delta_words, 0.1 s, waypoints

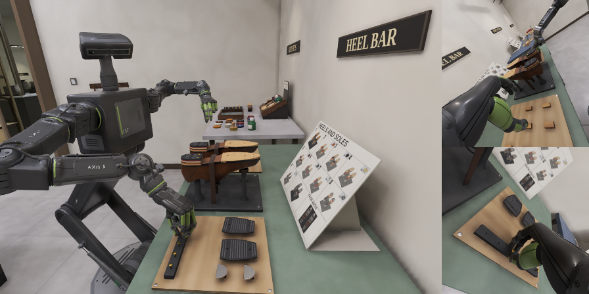R -134 446 567, -2 98 -19, 100 0 -10, 9, tips 15 35 124, 24 59 125, 6 58 125, -10 41 66, -22 39 60. L -79 253 1206, 9 94 -33, -24 34 91, 67, tips 15 -6 124, 24 -88 126, 7 -87 126, -10 -41 66, -22 -39 59. Base. Camera 1285, -1 32 95, 100 4 0

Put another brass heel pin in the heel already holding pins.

R right 0 tipaway 0 close 9t500505500i500494500m500494500r500500499l500500499 L right 1 away 1 tipaway 1 cw 1 close 1t500499500i500500500m500500500r500500500l500500499 B500500500
